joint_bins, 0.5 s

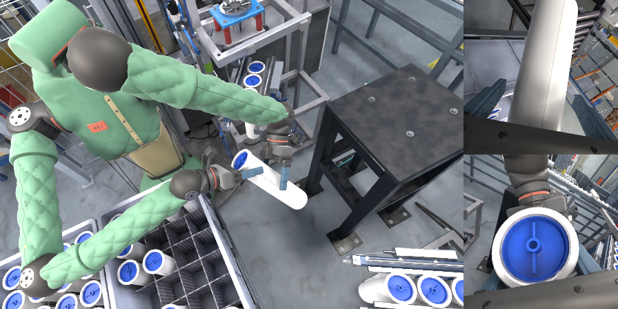R joints 81 9 -77 106 -107 34 -30, 619 391 1095, 3 94 -35, 76 21 61, 69. L joints 136 -10 132 126 -78 -82 164, 663 437 1027, 62 -48 -62, 76 20 61, 100. Torso joints 590. Camera 963 271 1792, -51 10 -85, 42 89 -14

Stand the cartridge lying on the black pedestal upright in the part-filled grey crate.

136 140 137 127 178 144 111 137 139 133 111 134 108 120 127 232 128
